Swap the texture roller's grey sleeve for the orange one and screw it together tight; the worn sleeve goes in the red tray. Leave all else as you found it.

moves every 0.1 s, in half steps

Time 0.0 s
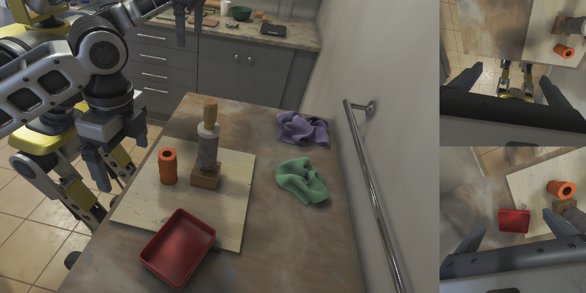C541 R463585333500600500529500596110e404560303 L483559430500600500471500404110e475537494

hold
B505500500
B518500500
B532500500
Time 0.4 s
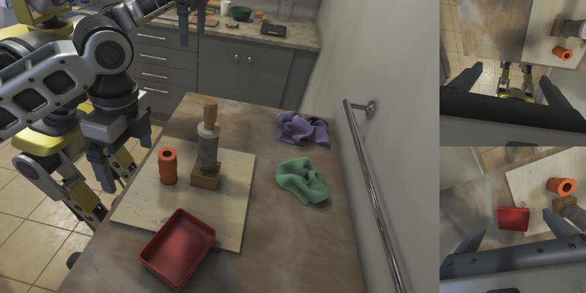C541 R467585331501600500529500596110e407560302 L487558429500600500471500404110e478537493

B537500500
B530500500
B515500500
hold
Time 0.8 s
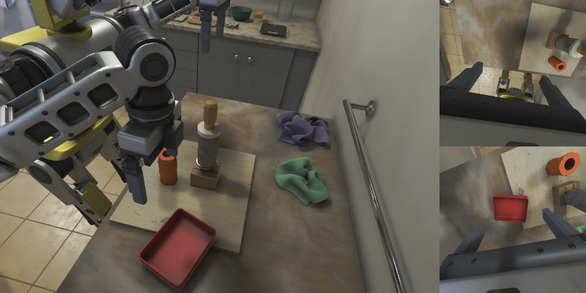C541 R478585328500600500529500596110e419560298 L499559425500600500471500404110e490537489

hold
hold
hold
hold
hold
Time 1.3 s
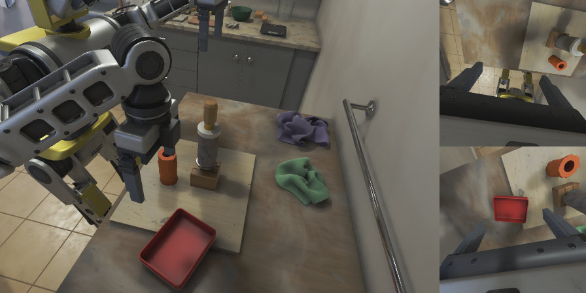C541 R477585328500600500529500596110e419560299 L498559425500600500471500404110e490537489

R495494496500534500500e486478498 L501502484500502500460e497490490
R491488492500568500500e472454499 L502504463500506500460e493476475
R489484489500582500500e468448502 L501504439500512500466e486464455
R490484490500586500500e474464502 L504504421500518500500e481458436
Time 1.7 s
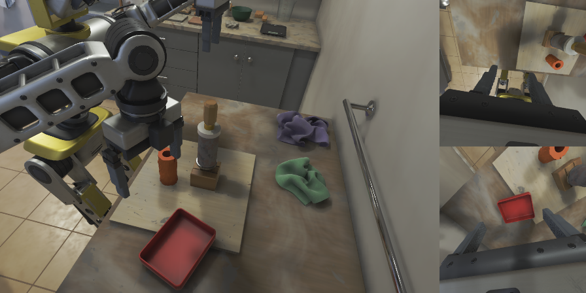C541 R476583327500600500565500576110e414552299 L498559418500600500466500406058e488532484

R491486492500586500500e483482501 L504504408500524500500e479460420
R491488492500586500500e489490499 L505504402499526498500e484476411
R491488492500588500500e489492499 L505506399499526498500e491496403
R491488492500588500500 L505508399500528500500e489510397
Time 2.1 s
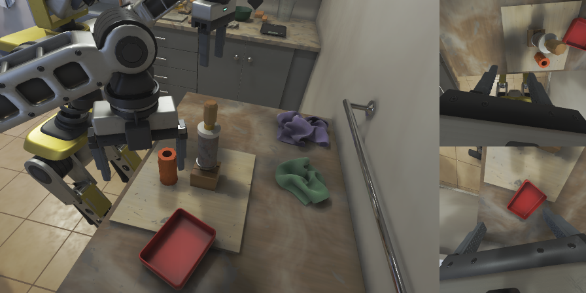C541 R474580325500600500598500520110e411549299 L499560397500600501449500414058e484527464

R491488492500588500500 L505510405500526500500e483516399
R492488493500588500500 L505510412497522500500
R492490493500586500500 L503510426497518500500
R492490493500586500500 L503514442500514500500
